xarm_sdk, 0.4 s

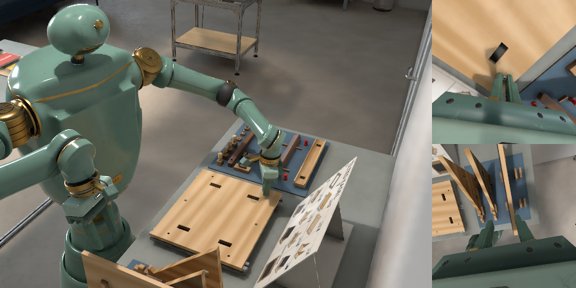R 472 -279 314, 26 5 -97, 27 -96 2, 45. L 496 353 49, 0 -1 -100, -65 76 -1, 9. Base. Camera 1084 -680 1037, -51 65 -56, 78 63 2
right.set_servo_cartesian([471.7, -279.1, 314.5, 178.7, -15.1, 15.8])
right.set_gripper_position(347)
left.set_servo_cartesian([495.6, 353.1, 49.1, -179.6, -0.1, -139.1])
left.set_gripper_position(66)
base.move(0.0, 0.0, 0.0)

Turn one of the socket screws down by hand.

right.set_servo_cartesian([471.6, -278.9, 314.5, 178.7, -15.1, 15.8])
left.set_servo_cartesian([495.2, 353.0, 49.6, -179.7, -0.2, -149.2])
left.set_gripper_position(4)
base.move(0.1, -0.1, 0.0)
